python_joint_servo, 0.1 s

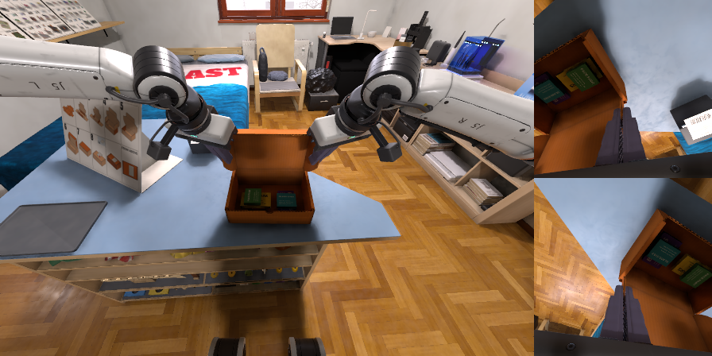R joints 87 42 -76 110 -108 85 47, 529 -130 153, 42 14 -89, -35 94 -2, 2. L joints 118 36 -113 108 -93 61 54, 533 110 152, 42 -14 -89, 34 94 2, 2. Torso joints 261. Base. Head 0 46. Camera 150 0 471, 69 0 -72, 0 -100 0
right.servo_j([1.524, 0.726, -1.323, 1.926, -1.880, 1.481, 0.815])
right.gripper.move(0.002)
left.servo_j([2.056, 0.623, -1.978, 1.889, -1.616, 1.065, 0.936])
left.gripper.move(0.002)
torso.move(0.261)
base.move(0.000, 0.000, 0.000)
head.move(0.001, 0.804)

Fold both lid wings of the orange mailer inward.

right.servo_j([1.523, 0.670, -1.353, 1.998, -2.002, 1.556, 1.133])
right.gripper.move(0.000)
left.servo_j([2.087, 0.542, -2.007, 1.951, -1.731, 1.115, 1.309])
left.gripper.move(0.000)
torso.move(0.260)
head.move(0.002, 0.804)
